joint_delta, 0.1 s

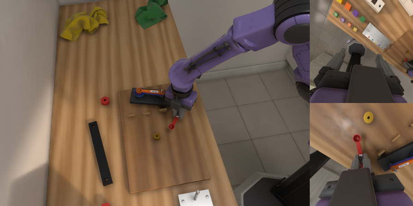R joints 152 13 -45 118 34 -41 -79, 334 -511 69, 3 2 -100, 42 -91 -1, 13. L joints 141 -8 46 53 15 -114 78, 525 -21 346, 0 0 -100, 0 -100 0, 94. Torso joints 755. Base. Camera 681 -154 848, -32 -47 -82, -81 59 -2

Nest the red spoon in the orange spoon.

R448496448420575423700487 L499500500500500500500500 B500500500
